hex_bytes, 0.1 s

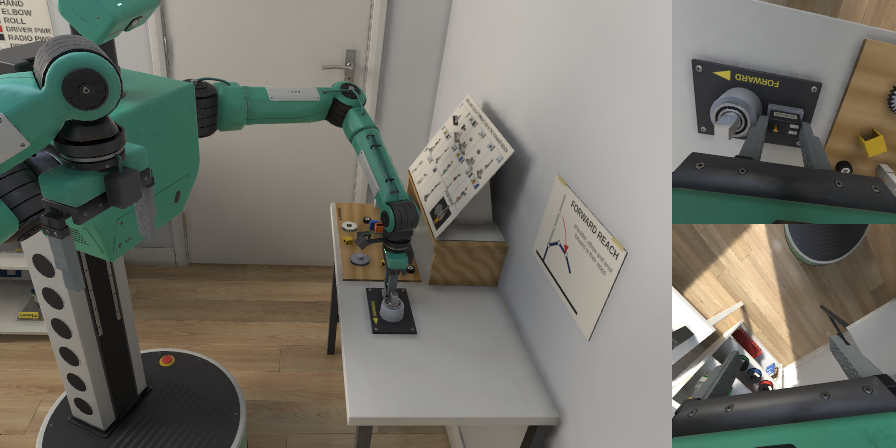R -241 379 516, 1 100 -1, 39 1 92, 110. L 195 851 1077, 0 100 0, -5 0 100, 40. Base. Camera 903, 3 53 85, 100 -6 0

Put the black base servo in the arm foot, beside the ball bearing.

8008008008008008000008018027F480080080082A800800800
